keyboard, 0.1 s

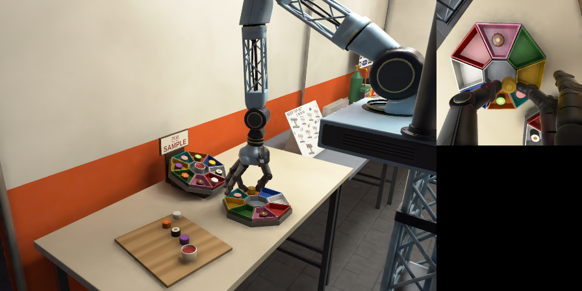R 137 620 1235, -3 100 0, -99 -3 -12, 26, tips 0 -27 175, 30 97 176, 0 23 177, -30 94 177. Camera 717, 0 34 94, 100 -1 0

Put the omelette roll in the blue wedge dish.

> d12 r1 w12 e2 x15
